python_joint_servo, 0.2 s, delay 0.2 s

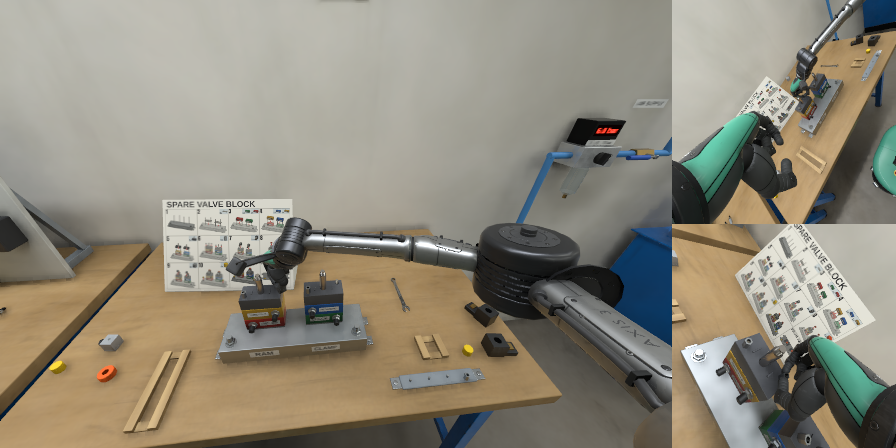R joints 85 15 -94 82 56 -57 50, 548 83 161, -1 0 -100, 89 46 -1, 0, tips 18 36 106, 19 57 109, 7 43 65, -9 40 58, -21 40 53. L joints 6 70 54 132 108 -109 10, 271 328 446, 0 0 -100, -86 51 0, 12, tips 17 -28 106, 17 -67 108, 6 -44 74, -10 -40 66, -21 -39 59. Torso joints 320. Base. Camera 115 -10 600, 85 -10 -52, -11 -99 1
right.servo_j([1.483, 0.259, -1.633, 1.427, 0.974, -0.993, 0.866])
right.gripper.move(0.000)
right.move_thumb(0.018, 0.036, 0.106)
right.move_index(0.019, 0.057, 0.109)
right.move_middle(0.007, 0.043, 0.065)
right.move_ring(-0.009, 0.040, 0.058)
right.move_little(-0.021, 0.040, 0.053)
left.servo_j([0.110, 1.214, 0.943, 2.297, 1.880, -1.902, 0.167])
left.gripper.move(0.012)
left.move_thumb(0.017, -0.028, 0.106)
left.move_index(0.017, -0.067, 0.108)
left.move_middle(0.006, -0.044, 0.074)
left.move_ring(-0.010, -0.040, 0.066)
left.move_little(-0.021, -0.039, 0.059)
torso.move(0.320)
base.move(0.000, 0.000, 0.000)

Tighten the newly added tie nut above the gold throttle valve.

right.servo_j([1.485, 0.208, -1.652, 1.440, 0.852, -1.154, 1.198])
right.move_thumb(0.021, 0.055, 0.095)
right.move_index(0.023, 0.037, 0.095)
right.move_middle(0.007, 0.044, 0.063)
right.move_ring(-0.010, 0.042, 0.056)
right.move_little(-0.021, 0.041, 0.051)
left.servo_j([0.108, 1.210, 0.944, 2.302, 1.879, -1.904, 0.168])
left.move_index(0.017, -0.066, 0.108)
left.move_middle(0.006, -0.044, 0.075)
left.move_ring(-0.010, -0.040, 0.065)
torso.move(0.321)
